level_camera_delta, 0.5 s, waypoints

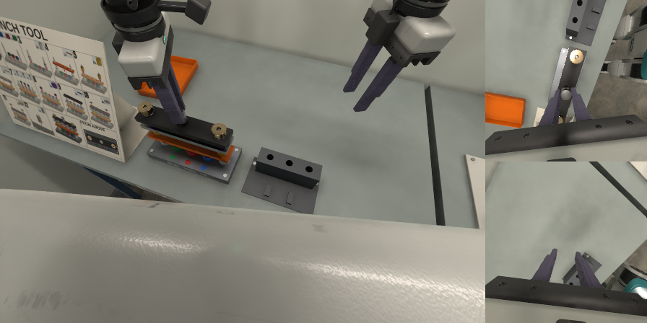R 245 311 325, 0 100 0, 16 0 -99, 46. L -138 322 291, 0 100 0, 8 0 -100, 26. Base. Head 5 62. Camera 508, 0 88 47, 100 0 0

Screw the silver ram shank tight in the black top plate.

R500500500500500500500 L500500500500569500490 B500500500
